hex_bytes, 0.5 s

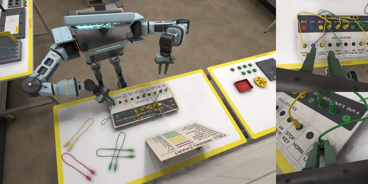R -120 983 425, 68 68 -27, -37 -1 -93, 12. L 214 773 558, 3 90 -43, -100 0 -7, 28. Base. Camera 1056, 6 88 46, 100 -7 0

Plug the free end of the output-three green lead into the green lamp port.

85A8017A5809804802BF4800800800800800800BF4800800800
